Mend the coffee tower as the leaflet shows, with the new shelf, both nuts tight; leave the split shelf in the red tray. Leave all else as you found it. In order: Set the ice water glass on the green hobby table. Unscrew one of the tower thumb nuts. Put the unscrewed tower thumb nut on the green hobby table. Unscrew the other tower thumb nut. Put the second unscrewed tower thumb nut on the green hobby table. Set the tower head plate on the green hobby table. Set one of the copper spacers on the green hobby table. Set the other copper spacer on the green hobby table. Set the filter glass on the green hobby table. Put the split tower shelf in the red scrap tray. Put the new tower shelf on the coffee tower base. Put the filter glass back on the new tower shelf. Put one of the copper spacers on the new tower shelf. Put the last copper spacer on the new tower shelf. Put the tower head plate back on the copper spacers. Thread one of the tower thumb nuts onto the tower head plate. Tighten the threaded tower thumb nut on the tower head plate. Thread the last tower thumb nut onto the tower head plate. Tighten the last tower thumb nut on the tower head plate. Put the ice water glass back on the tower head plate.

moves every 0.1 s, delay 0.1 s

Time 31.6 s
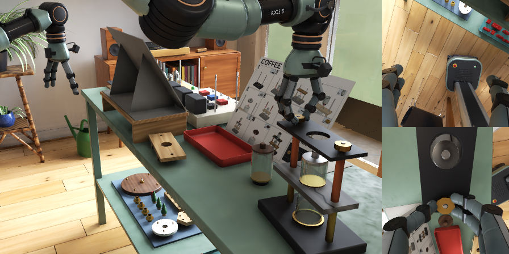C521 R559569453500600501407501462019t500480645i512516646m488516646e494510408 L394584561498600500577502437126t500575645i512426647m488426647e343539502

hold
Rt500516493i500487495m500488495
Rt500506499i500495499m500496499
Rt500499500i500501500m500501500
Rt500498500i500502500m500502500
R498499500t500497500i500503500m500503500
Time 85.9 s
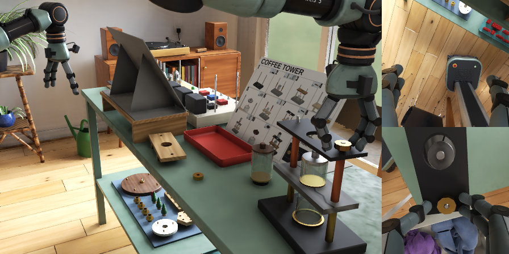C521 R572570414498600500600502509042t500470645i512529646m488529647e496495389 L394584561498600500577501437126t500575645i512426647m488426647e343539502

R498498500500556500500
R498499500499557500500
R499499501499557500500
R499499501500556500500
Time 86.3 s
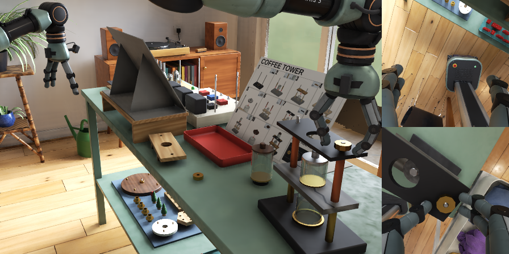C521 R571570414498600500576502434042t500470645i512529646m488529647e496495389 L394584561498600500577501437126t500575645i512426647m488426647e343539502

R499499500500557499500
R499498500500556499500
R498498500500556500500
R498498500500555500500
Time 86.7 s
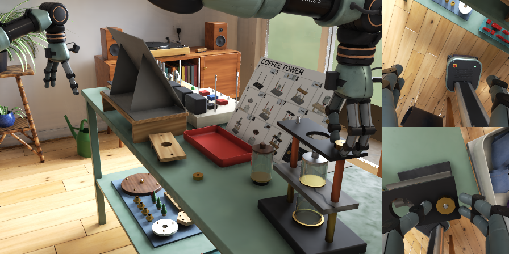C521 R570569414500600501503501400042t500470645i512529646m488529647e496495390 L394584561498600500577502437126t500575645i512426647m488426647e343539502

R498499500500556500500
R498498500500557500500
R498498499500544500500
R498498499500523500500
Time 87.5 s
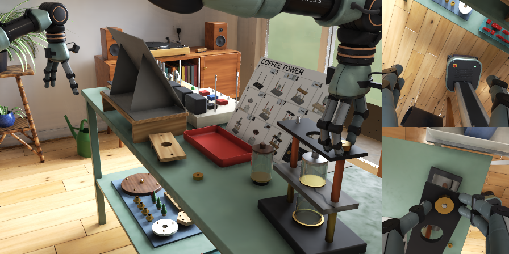C521 R569569415500600502423501437042t500470645i512529646m488529647e497495390 L394584561498600500577501437126t500575645i512426647m488426647e343539502

Rt500505500i500495500m500495500
Rt500505500i500495500m500495500
Rt500505500i500495500m500495500
Rt500505500i500495500m500495500
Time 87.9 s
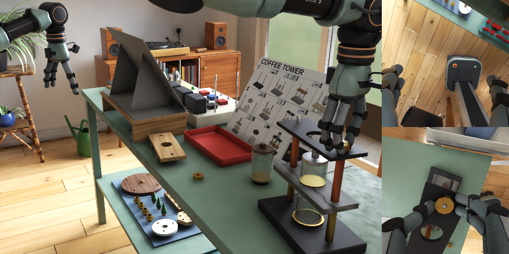C521 R569569415500600502423501436030t500476645i512523646m488523647e497495390 L394584561498600500577501437126t500575645i512426647m488426647e343539502

Rt500499500i500495500m500495500
Ri500495500m500495500
Ri500498500m500495500
Ri500501500m500495500
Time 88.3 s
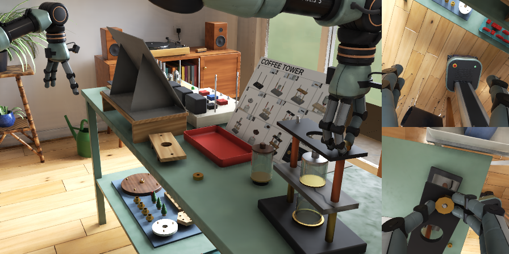C521 R569569415500600501423501436025t500476646i512518647m488517647e497495390 L394584561498600500577501437126t500575645i512426647m488426647e343539502

R498499500500488499500m500498500
R498499500500466499500t500509497i500494498m500495498
R499498500500450500500t500514495i500489496m500491496
R499498500500445500500t500511497i500491498m500493497
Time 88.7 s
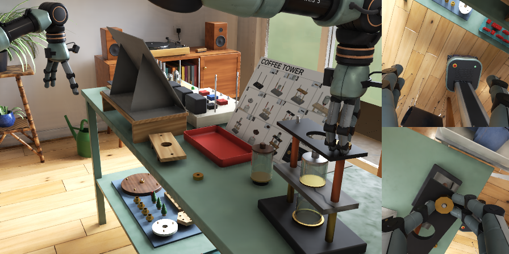C521 R569570415501600502446502416022t500477645i512517646m488514646e496495389 L394584561498600500577502437126t500575645i512426647m488426647e343539502

R499497500500443500500t500512496i500491497m500491496
R498497500500443500500t500513495i500489496m500489495
R498497501500444500500t500515494i500487495m500488495
R498497501500443500500
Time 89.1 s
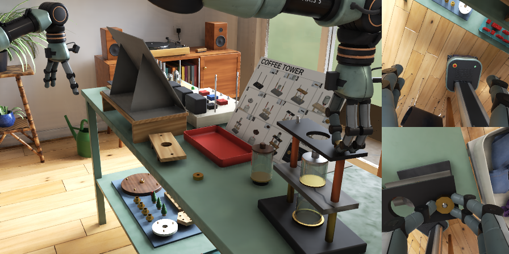C521 R570570414499600501525501403020t500478645i512517646m488514646e496495390 L394584561498600500577502437126t500575645i512426647m488426647e343539502

R498497501501444500500t500517494i500485495m500486495
R497497502501443500500t500519493i500484494m500485494
R497497502500443499500
R497497502500444500500i500483493m500484493
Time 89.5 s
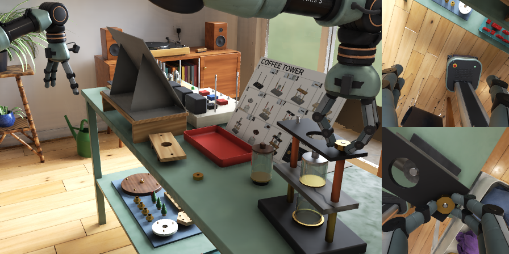C521 R571570414498600500588501452019t500480645i512517646m488515646e496495389 L394584561498600500577502437126t500575645i512426647m488426647e343539502

R497497501500444500500
R497498502501444501500
R496498502500443500500
R496498502500444500500
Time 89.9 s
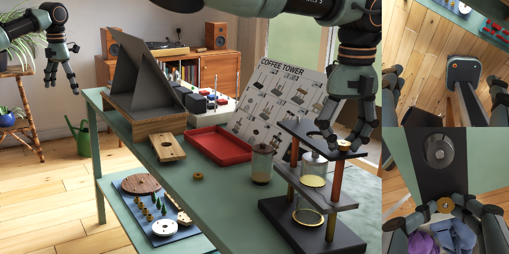C521 R572570414499600499595501531019t500480645i512517646m488514646e496495389 L394584561498600500577502437126t500575645i512426647m488426647e343539502

R496497501500444501500
R495497501500443501500
R495498501500443501500
R495497501500444500500
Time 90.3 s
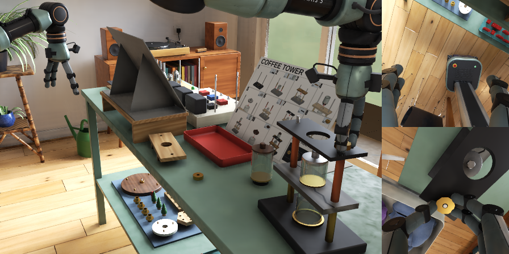C521 R572569415500600498543501590019t500479645i512517646m488514646e497495389 L394584561498600500577502437126t500575645i512426647m488426647e343539502

R496497500500443500500
R496498500500443500500
R496498499500444501500
R496498499500444501500
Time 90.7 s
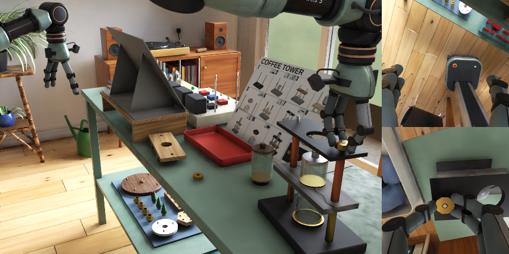C521 R572569416501600499462501592019t500479645i512516646m488514646e497495390 L394584561498600500577502437126t500575645i512426647m488426647e343539502

R496498499500445500500
R496497498500443500500
R496497498500444500500
R497498498499444500500
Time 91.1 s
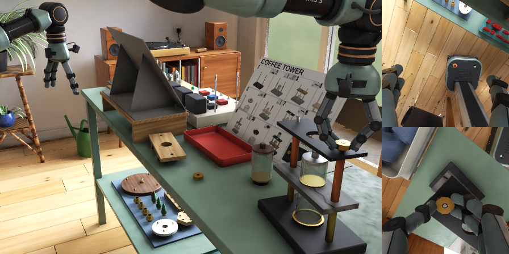C521 R570569417501600501407501536019t500479645i512516646m488514646e497495390 L394584561498600500577502437126t500575645i512426647m488426647e343539502

R497497498499456499500
R497497498500477500500
hold
hold
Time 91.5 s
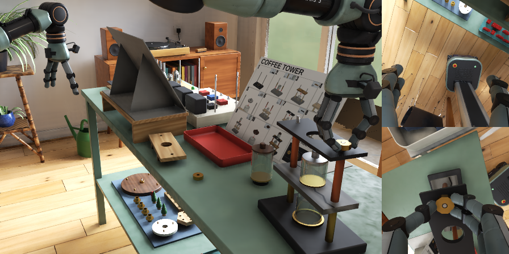C521 R570569416501600501401501486019t500479645i512516646m488514646e496495390 L394584561498600500577502437126t500575645i512426647m488426647e343539502

hold
Rt500510496i500492497m500492497
Rt500501500i500499500m500499500
Rt500499500i500501500m500502500
Rt500498500i500503500m500503500
Rt500497500i500504500m500504500
Rt500493500i500509500m500512500
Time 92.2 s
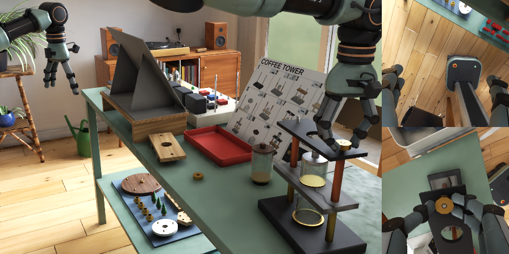C521 R569569416501600501401501486025t500476646i512518646m488517646e497495390 L394584561498600500577501437126t500575645i512426647m488426647e343539502

Rt500491500i500510500m500513500
Rt500495500m500510500
Rt500499500m500504500
Rt500502500
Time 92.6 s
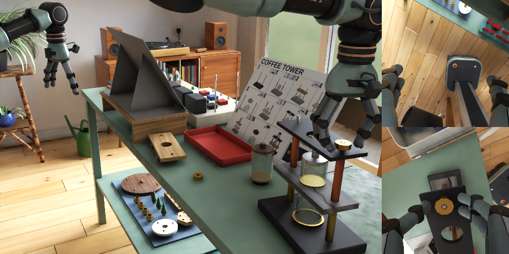C521 R569569415501600501401501487043t500468646i512528646m488529647e497495390 L394584561498600500577501437126t500575645i512426647m488426647e343539502

R498499500500512499500
R498499500500534499500t500501500
R498499500500550500500
R499498500500556500500
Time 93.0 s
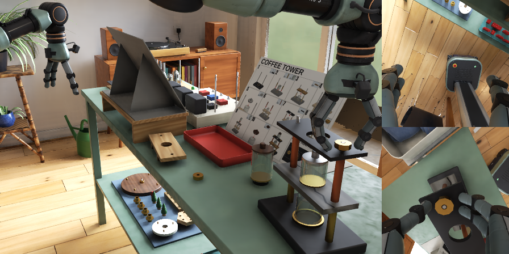C521 R570569416502600500402502518042t500470646i512529646m488529647e496495389 L394584561498600500577501437126t500575645i512426647m488426647e343539502

R499498501500556500500
R499498500500556500500
R498499500500555500500
R498499499500556500500
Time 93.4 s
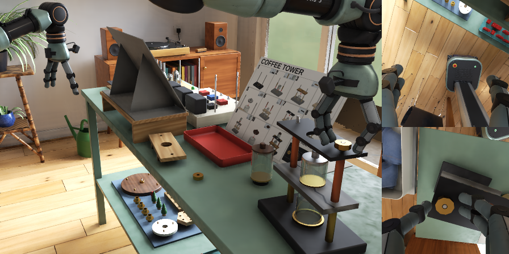C521 R571569416501600499446501584042t500470646i512529646m488529647e497495390 L394584561498600500577501437126t500575645i512426647m488426647e343539502

R498498499500556500500
R498497500500556500500
R498498500500556500500
R498498500500557500500
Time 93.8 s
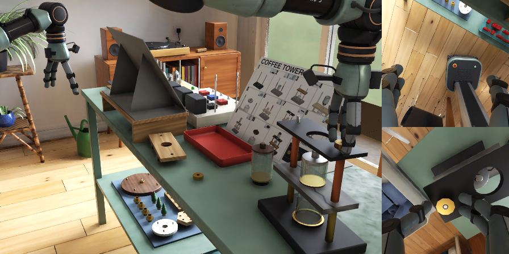C521 R572569416500600499525501597042t500470646i512529646m488529647e497495390 L394584561498600500577502437126t500575645i512426647m488426647e343539502

R498499500500556500500
R498499500500556500500
R498499500500556500500
R498498500500557500500
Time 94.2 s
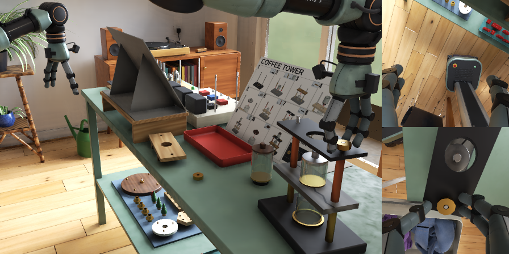C521 R572569415499600499587502549042t500470646i512529646m488529647e497495390 L394584561498600500577501437126t500575645i512426647m488426647e343539502

R498498500500557499500
R498498500500556499500
R498498500500556500500
R499498500500556500500
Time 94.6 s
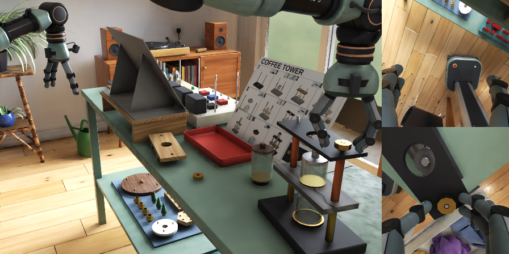C521 R571569414499600500595501470042t500470646i512529646m488529647e496495389 L394584561498600500577501437126t500575645i512426647m488426647e343539502

R499499500500557500500
R498499500500557500500
R498498500500557500500
R498498499500556500500
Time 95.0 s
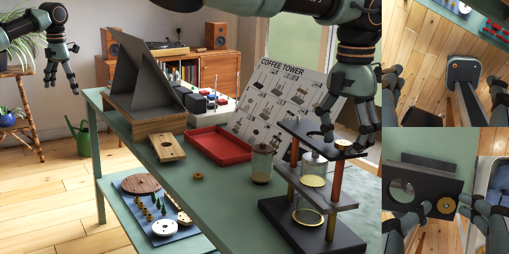C521 R570569414499600501543502410042t500470646i512529646m488529647e497495389 L394584561498600500577502437126t500575645i512426647m488426647e343539502

R498498499500556500500
R498498499500557500500
R498498500500555500500
R498498500500557500500
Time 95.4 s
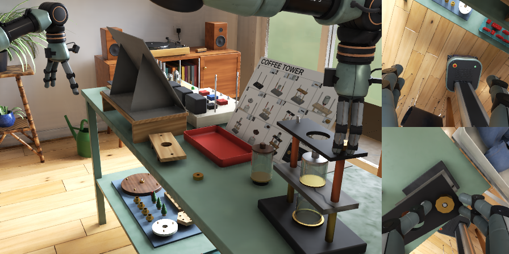C521 R569569414500600502464501407042t500470646i512529646m488529647e497495389 L394584561498600500577501437126t500575645i512426647m488426647e343539502

R498498500500545500500
R498498500499523500500
hold
R498499500500501499500
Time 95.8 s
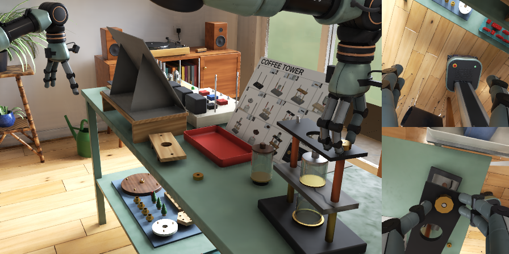C521 R569569415500600501423501436042t500470646i512529646m488529647e497495389 L394584561498600500577501437126t500575645i512426647m488426647e343539502

Rt500505500i500496500m500495500
hold
Rt500505500i500496500m500495500
Rt500505500i500496500m500495500
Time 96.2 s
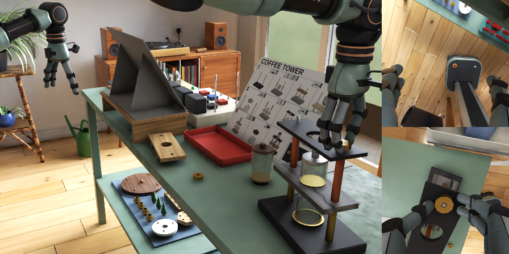C521 R569569415501600501423502437035t500474646i512526646m488525647e496495389 L394584561498600500577502437126t500575645i512426647m488426647e343539502

R499498500t500505500i500496500m500495500
Rt500501500i500496500m500495500
Ri500496500m500495500
Ri500496500m500495500
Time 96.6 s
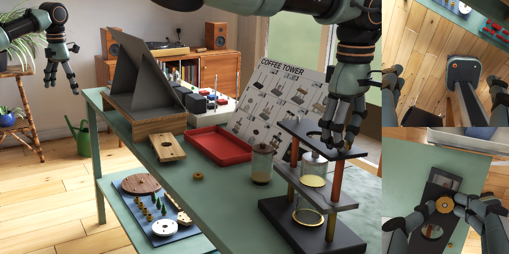C521 R569569415501600501423502436027t500477646i512521646m488520647e496495389 L394584561498600500577501437126t500575645i512426647m488426647e343539502

Ri500496500m500495500
Ri500496500m500495500
Ri500496501m500495500
Ri500496501m500500499
R498499500500487500500t500506498i500498499m500496498
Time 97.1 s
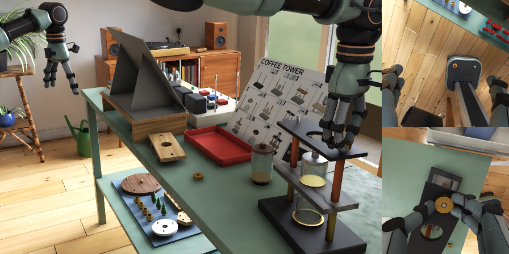C521 R569569415501600501423501436023t500476646i512517647m488515647e496495389 L394584561498600500577501437126t500575645i512426647m488426647e343539502

R498499500500466500500t500514495i500492496m500490496
R498499500500450500500t500517494i500490495m500488496
R498498500500445500500
R498498500500444500500i500489496
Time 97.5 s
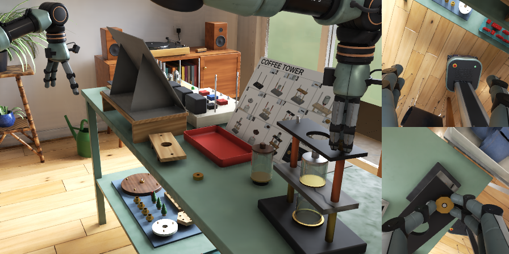C521 R569569414500600501464501407020t500478645i512516646m488514646e496495389 L394584561498600500577502437126t500575645i512426647m488426647e343539502

R498499500500443500500
R498499500500443500500m500488495
R498499501500443500500t500517494i500487495m500486495
R498499501500444500500t500519493i500485494m500484494
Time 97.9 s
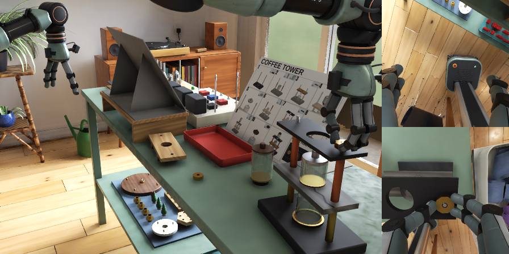C521 R570569413499600501543501410020t500479645i512516646m488514646e496495389 L394584561498600500577501437126t500575645i512426647m488426647e343539502

R498499502501443500500t500520492i500484493m500483493
R498499502501444500500
R498499502500444500500
R497499501500444500500
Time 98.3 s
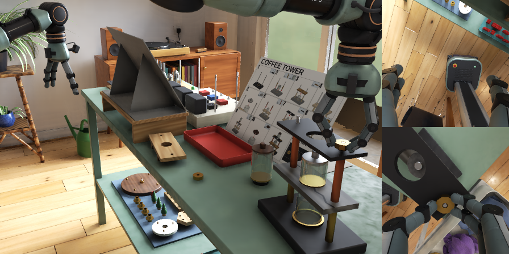C521 R572569414499600500596501471019t500479645i512516646m488514646e497495389 L394584561498600500577502437126t500575645i512426647m488426647e343539502

R497499501500443500500
R497499501500443500500
R496499500500443501500
R496499500500444501500
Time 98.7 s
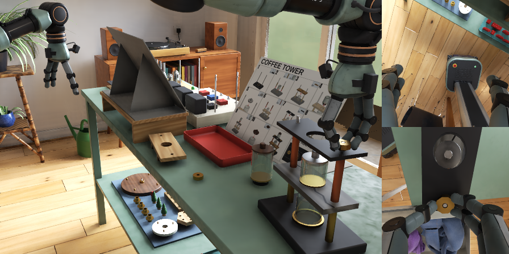C521 R572569415500600499587501550019t500479645i512516646m488514646e497495389 L394584561498600500577502437126t500575645i512426647m488426647e343539502

R496500500500444500500
R496499500500443500500
R496499500500443500500
R496499500500444501500
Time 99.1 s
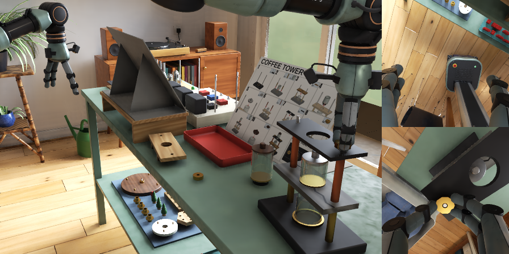C521 R572569416501600499523501597019t500479645i512516646m488514646e497495389 L394584561498600500578502437126t500575645i512426647m488426647e343539502

R496499500500443501500
R496499500500445500500
R496498499500444500500
R496498499499443500500
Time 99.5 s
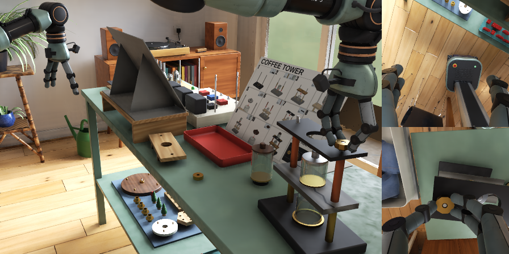C521 R571569417501600500445501583019t500479645i512516646m488514646e497495390 L394584561498600500577502437126t500575645i512426647m488426647e343539502

R496499499499444500500
R496499499500443500500
R497499499500443500500
R497499499500456500500
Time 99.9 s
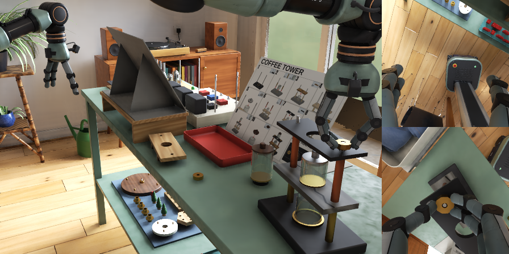C521 R570569416501600501401501517019t500479645i512516646m488514646e497495389 L394584561498600500577502437126t500575645i512426647m488426647e343539502

R497499499500477500500
hold
hold
Rt500515494i500488495m500488495
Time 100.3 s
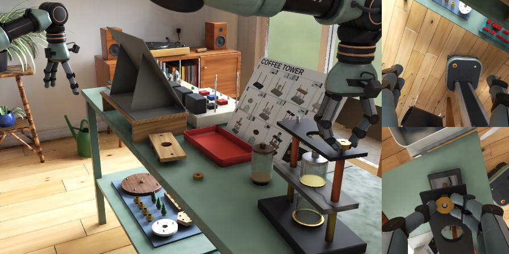C521 R570569416501600501401501486019t500479645i512516646m488514646e497495389 L394584561498600500577502437126t500575645i512426647m488426647e343539502

Rt500505499i500496499m500496499
Rt500499500i500501500m500501500
Rt500498500i500502500m500502500
Rt500498500i500504500m500504500
Rt500497500i500505500m500504500
Rt500491500i500510500m500514500
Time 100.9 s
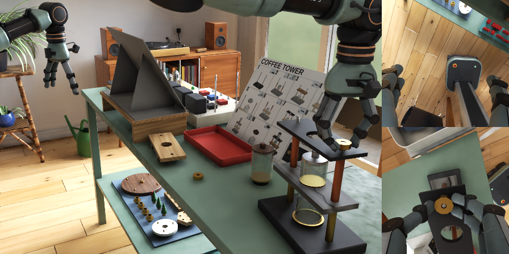C521 R569569416501600501401501487026t500475645i512519646m488517646e497495389 L394584561498600500577502437126t500575645i512426647m488426647e343539502

Ri500509501m500512500
Rt500497500
Rt500501500
R499498500500504500500i500502500
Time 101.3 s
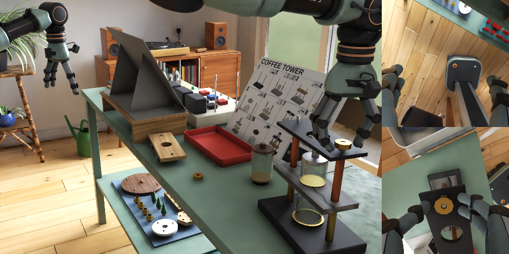C521 R569569416501600501401501487043t500468646i512528647m488528646e497495389 L394584561498600500577501437126t500575645i512426647m488426647e343539502

R499498499500523500500
R498498499500543500500
R498498499500553500500
R498498500500556500500
